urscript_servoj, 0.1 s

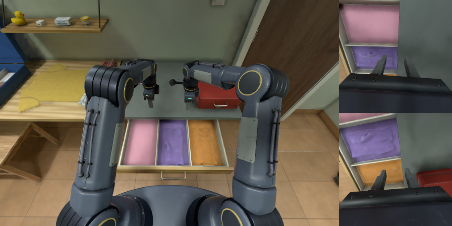R joints -10 53 6 70 -27 65 -59, 579 -99 933, 0 0 -100, 100 -7 0, 46. L joints -27 58 -27 65 3 64 95, 594 98 934, 0 0 -100, 100 -7 0, 45. Torso joints 529. Base. Head 0 52. Camera 49 0 1536, 61 0 -79, 0 -100 0
servoj([-0.1776, 0.9165, 0.1013, 1.2289, -0.4682, 1.1298, -1.0277]) # right
rq_move(147) # right
servoj([-0.4696, 1.0068, -0.4754, 1.1380, 0.0581, 1.1222, 1.6614]) # left
rq_move(150) # left
set_torso([0.529])
set_base([0.000, 0.000, 0.0000])
set_head([0.0001, 0.9065])

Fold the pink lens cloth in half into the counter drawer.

servoj([-0.1784, 0.9189, 0.1008, 1.2259, -0.4679, 1.1309, -1.0270]) # right
servoj([-0.4673, 1.0086, -0.4746, 1.1346, 0.0585, 1.1235, 1.6594]) # left
set_base([0.002, 0.001, 0.0002])
set_head([-0.0009, 0.9067])
